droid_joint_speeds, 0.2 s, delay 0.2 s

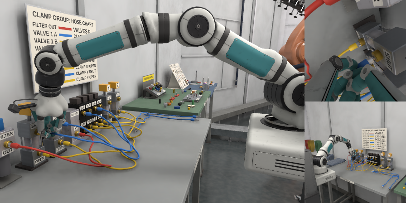R joints -28 53 55 -17 61 108, 755 302 127, 29 -13 -95, 26 -94 22, 13, tips 0 -6 143, -20 6 93, 15 22 147, -6 8 147, 12 4 124. Torso joints 670. Base. Camera 159 806 393, 40 -89 -22, -91 -42 1

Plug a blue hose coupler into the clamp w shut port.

[0.00, 0.00, 0.00, 0.00, 0.00, 0.00, 0.85, 0.000, -0.130, 0.058, 0.000, 0.000, 0.000, 0.002, 0.001, -0.006, -0.055, 0.069, 0.029, 0.000, 0.000, 0.000, 0.000, 0.000, 0.000, 0.00]
